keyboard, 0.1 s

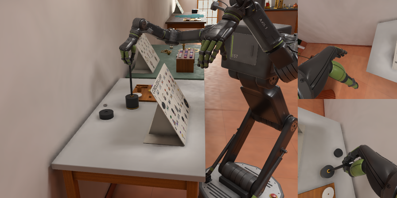R -121 435 1533, 1 100 0, -71 0 -71, 1, tips 13 37 124, 25 53 126, 6 53 124, -9 40 61, -21 40 56. L 212 272 951, 0 100 0, 82 0 57, 96, tips 15 12 123, 21 -106 124, 4 -106 125, -13 -107 122, -28 -104 102. Base. Camera 708, -1 40 92, 100 3 0

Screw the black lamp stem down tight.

R> e10 x1 thumb -1 1 0 little -1 0 -1
